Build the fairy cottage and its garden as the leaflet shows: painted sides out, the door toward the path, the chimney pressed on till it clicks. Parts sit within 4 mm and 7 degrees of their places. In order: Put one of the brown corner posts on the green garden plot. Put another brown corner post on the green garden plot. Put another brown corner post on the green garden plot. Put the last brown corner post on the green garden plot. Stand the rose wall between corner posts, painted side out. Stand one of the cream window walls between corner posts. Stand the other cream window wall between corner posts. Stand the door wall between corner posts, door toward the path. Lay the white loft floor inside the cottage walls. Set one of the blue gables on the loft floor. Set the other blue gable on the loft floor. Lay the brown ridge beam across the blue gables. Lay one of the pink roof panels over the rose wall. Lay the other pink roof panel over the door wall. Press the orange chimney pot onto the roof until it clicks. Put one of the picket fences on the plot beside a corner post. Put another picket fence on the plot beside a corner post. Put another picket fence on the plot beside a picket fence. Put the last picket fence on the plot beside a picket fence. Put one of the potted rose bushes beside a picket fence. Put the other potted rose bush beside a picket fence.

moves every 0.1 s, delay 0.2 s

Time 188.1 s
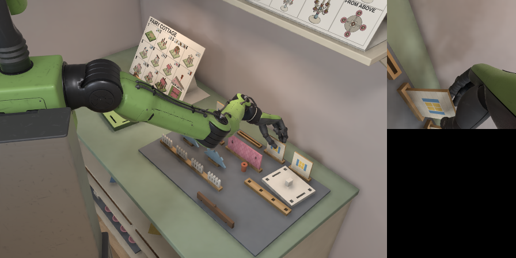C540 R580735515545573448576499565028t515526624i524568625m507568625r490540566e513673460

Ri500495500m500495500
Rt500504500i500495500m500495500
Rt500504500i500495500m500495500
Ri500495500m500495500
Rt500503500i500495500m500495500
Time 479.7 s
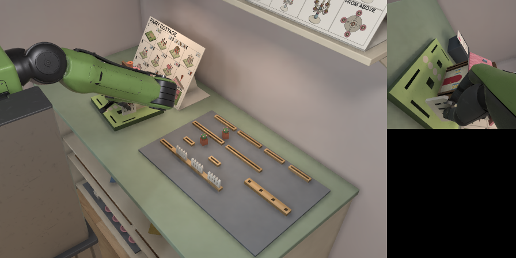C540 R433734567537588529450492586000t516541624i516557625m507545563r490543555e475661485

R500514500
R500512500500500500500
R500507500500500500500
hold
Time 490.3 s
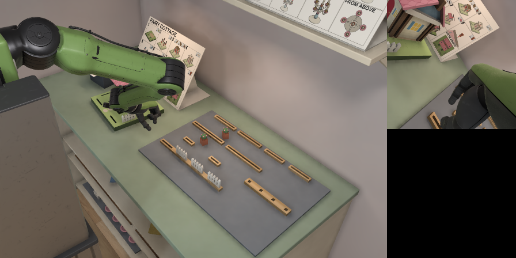C540 R461730534527596496546491588014t515526624i516567625m507544574r490540566e482640477

R500500500 B501500496
B505500484
B510500466
R501500500 B515499449
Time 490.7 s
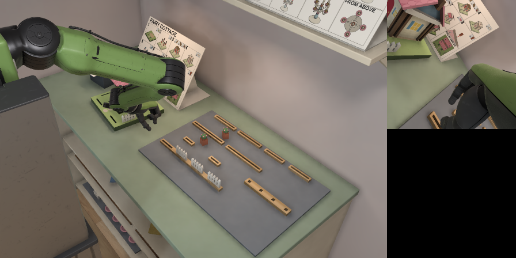C540 R461730534527596495547491588014t515526624i516567625m507544574r490540566e482640476

B518499437
B520499432
R500500499 B521499432
R500500499 B519499436
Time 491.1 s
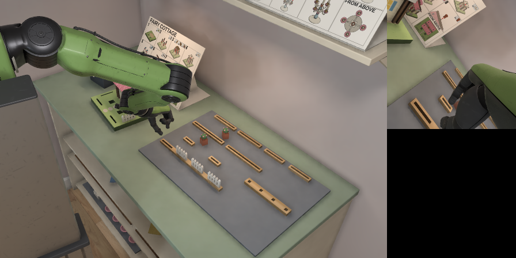C540 R475730526526596491560491580014t515526624i516567625m507544574r490540566e487640468

B516499446
B511499461
R499500500 B506500480
R499499501
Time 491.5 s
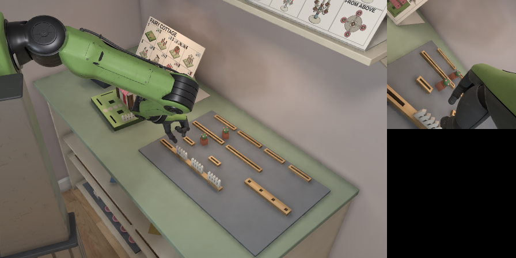C540 R489730515524596487573491568014t515526624i516567625m507544574r490540566e490640455

R499499501
hold
hold
hold
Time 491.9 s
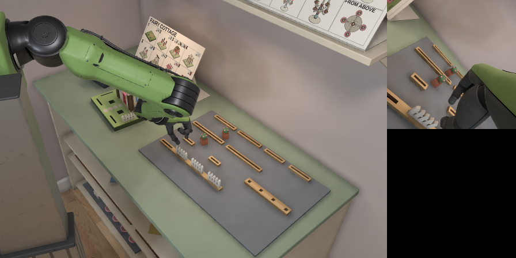C540 R490730514524596487574491566014t515526624i516567625m507544574r490540566e491640452

hold
hold
R499502501
R498504502499500501500
R498509502
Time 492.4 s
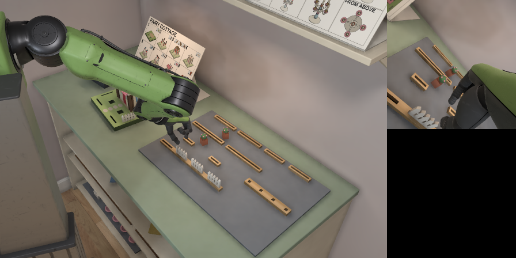C540 R490730514524596487574491567014t515526624i516567625m507544574r490540566e491640452

R499512501499500502500
R500512500499500502500
R500510501499500501500
hold
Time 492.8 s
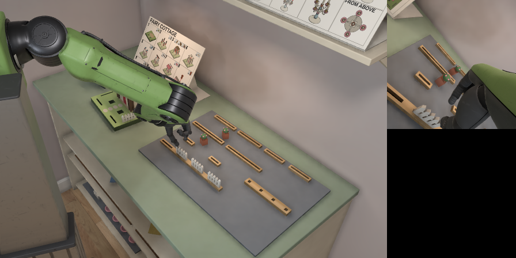C540 R489733514522596485574493567014t515526624i516567625m507544574r490540566e488645451

hold
R500500500500500500500
hold
hold
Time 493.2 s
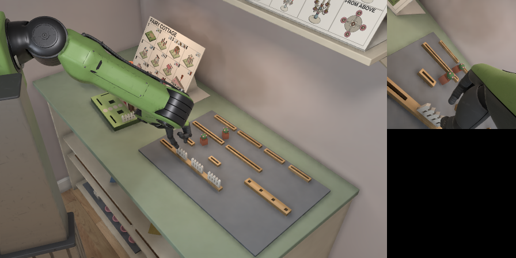C540 R490736514521596484574495567014t515526624i516567625m507544574r490540566e487648450

hold
R500505500499501500500
R500511500499501501500
R500515500499501502500
R500516500498500502500
R500515500498500502500
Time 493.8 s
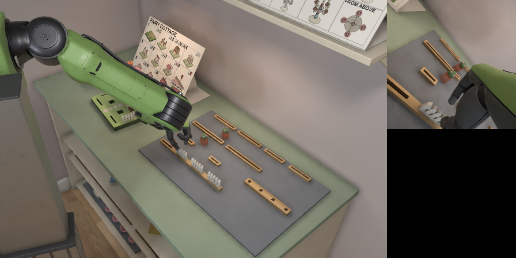C540 R490739514520596483575496566014t515526624i516567625m507544574r490540566e485650449

R500512501
R500507500500501501500
hold
hold
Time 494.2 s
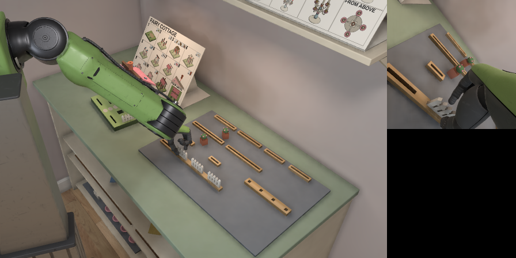C540 R490745514517597480575500566014t515526624i516567625m507544574r490540566e481656448

hold
Rt500506500i500496500
hold
Rt500506500i500496500
Rt500505500i500496500
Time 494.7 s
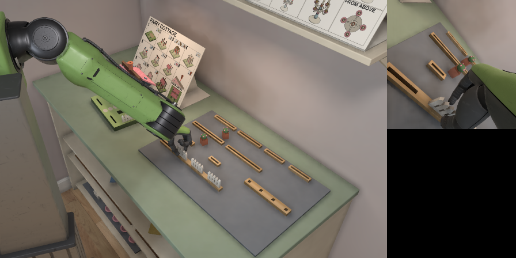C540 R489745514517597481576500565010t515529625i516565625m507544574r490540566e481656448

Rt499504500i500496500
Rt499505500i500495500
Rt500505500i501495500
Rt500505500i500495500
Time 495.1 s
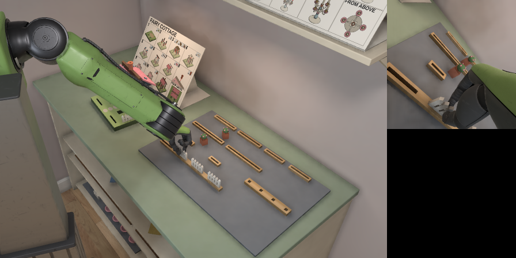C540 R489745514517597481576500565001t515535625i516560625m507544574r490540566e481656448

Rt500505500i500495500
Rt501504498i501496498
Rt501509496i502491496m500500497r500500498
Rt501513494i502487494r500500497
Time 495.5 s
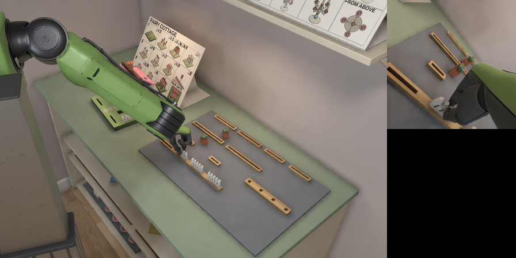C540 R489745514517597481576500565000t515539625i516557626m507544574r490540566e481656448

Rm500500497r500500497
Rt501512496i502488496m500500497r500500497
Rm500500497r500500497
Rm500500497r500500497
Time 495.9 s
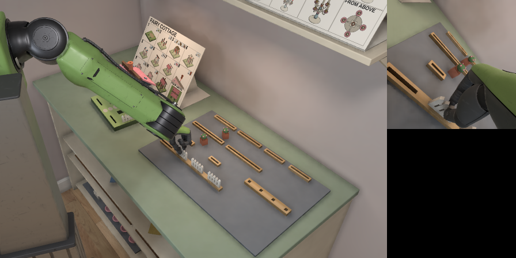C540 R490745514517597480576500565000t515540624i516556625m507544571r490540563e481656448

hold
R500498500m500500497r500501497
R499495500
R499492500500499499500m500500497r500501498
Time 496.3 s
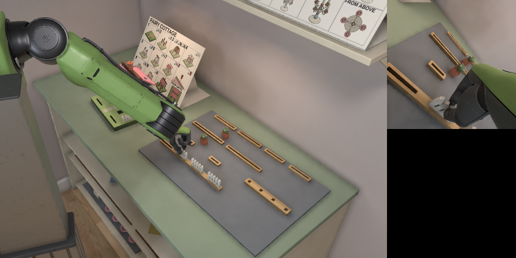C540 R490745514517597481576500565000t515540624i516556625m507544568r490540559e481656448

R499489500501499499500
R499486499501500498500m500501498r500501499
R498482499501500498500
R498482499502499498500
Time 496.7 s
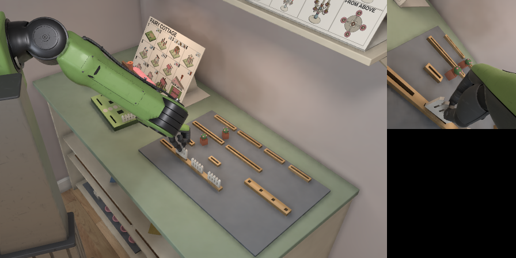C540 R489742514518597482575498566000t515540624i516556625m507544564r490542557e483654449

R499485499502499498500
R499490499
hold
hold
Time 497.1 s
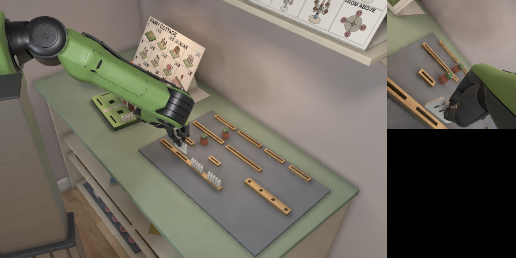C540 R489735514521596484574494566000t515540624i516556625m507545563r490542556e487647450

R500500500
hold
R499498500499499499500
R497495500499497499500
R493490500498494499500
R490486498497491498500
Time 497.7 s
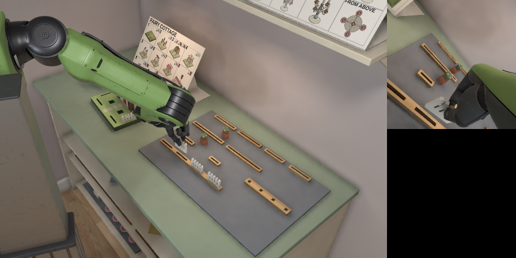C540 R489734514522596484574494567000t515540624i516556625m507545563r490542556e488646450

R486482497495488497500
R482479496494486497500
R479479494494485497500
R478481493494486498500
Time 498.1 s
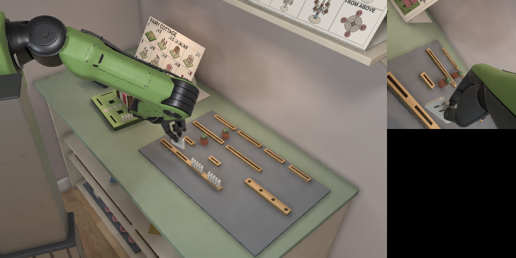C540 R485728513527595483565495576000t515540624i516556625m507545563r490542556e491640452

R480484492494487498500
R483487492495489499500
R487490493496491499500
R490493494497494499500
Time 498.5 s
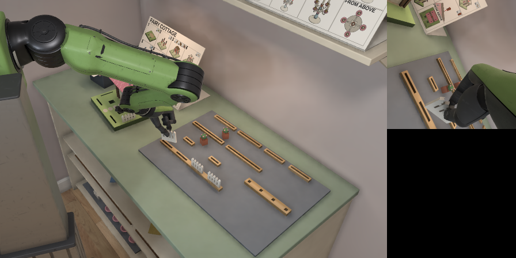C540 R477719511534592481548501588000t515540624i516556625m507545563r490542556e494631458

R494497496498497499500
R497499498499499500500
R499500499
hold
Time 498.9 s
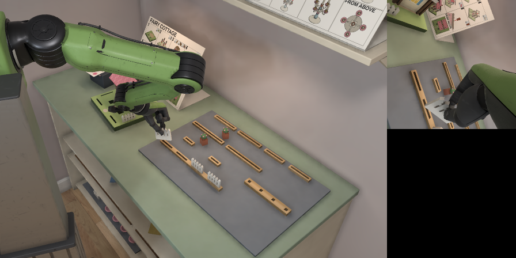C540 R473716509537591480539504592000t515540624i516556625m507545563r490542556e495628460

hold
Rt503511496i502488495m500500499r500501499 B501500503
B505500512
B510500526
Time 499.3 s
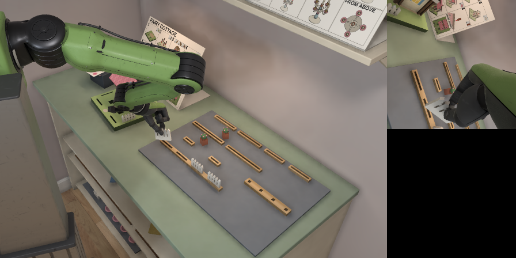C540 R473716508537591480539505592000t515540624i516556625m507545563r490542556e495627460

R498500502 B516501540
B521501552
R498500503 B525501560
B527502566
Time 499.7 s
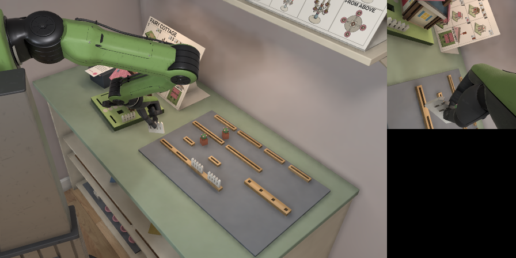C540 R463716521538591484530504595000t515539624i516555625m507545563r490543555e492628472

B529502573
R499500500500499500500 B530502575
R498500500 B530502574
B529502572
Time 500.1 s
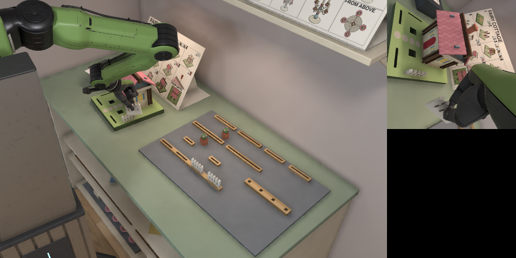C540 R438716548541591492510504599000t515539624i516555625m507545563r490543555e477628504

B527502567
B523501558
R501499498 B519501547
B514501536
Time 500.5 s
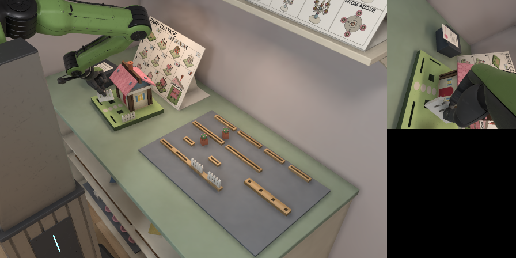C540 R407716570542591500489505599000t515539624i516555625m507545563r490543555e454628535

B509500523
R502500499
hold
hold
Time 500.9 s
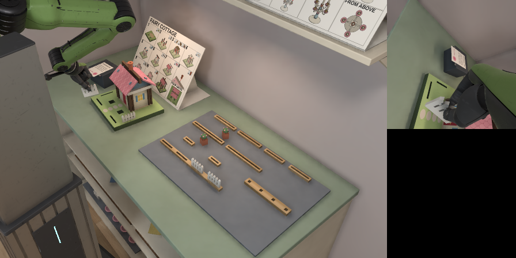C540 R393716577542591504480505598000t515539624i516555625m507545563r490543555e440628549

hold
hold
hold
R500503500e500503500
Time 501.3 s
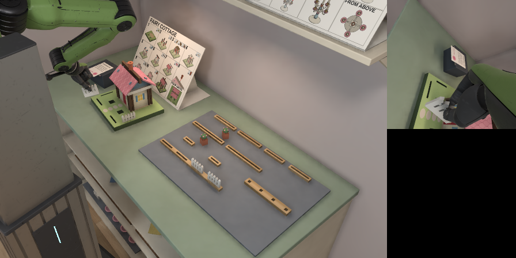C540 R394716576542591504480505598000t515539624i516555625m507545563r490543555e439627550

R500509499e500510500
R500517499t501512496e500517500
R500521500e500521500
R500519500e500519500
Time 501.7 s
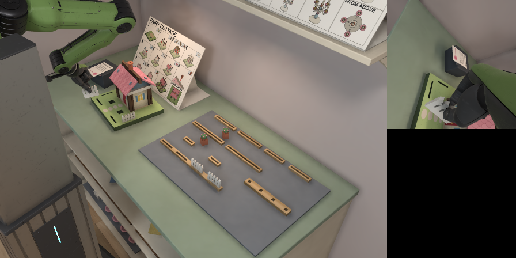C540 R394719576542591504480505598000t515539624i516555625m507545563r490543555e439629550

R500513500e500513500
R500505499500500500500e500504500
hold
hold
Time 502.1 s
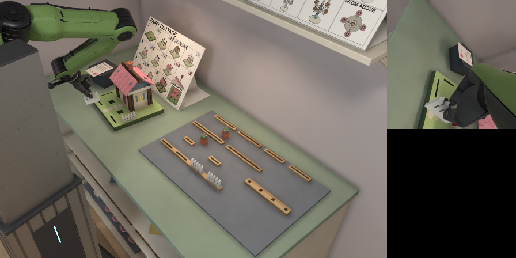C540 R394726576542591504480505598000t515539624i516555625m507545563r490543555e439636550

hold
R499495501501500499500
R499489501503501497500
R498482501504502495500
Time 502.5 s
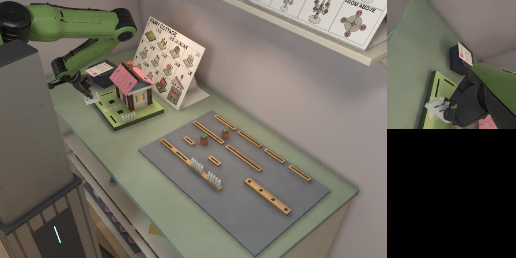C540 R394726576542591504480505598000t515539624i516555625m507545563r490543555e439636550

R497476502506502493500
R498468504507502491500
R500465509509502489500
R504472524509499489500
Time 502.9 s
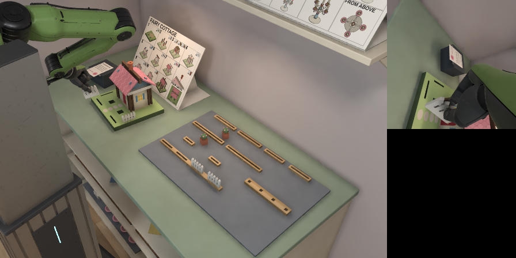C540 R393717577549587509483499598000t515539624i516555625m507545563r490543555e438637551

R506483539509496489500
R507496549507493491500
R507505552505491494500
R506510550502490496500
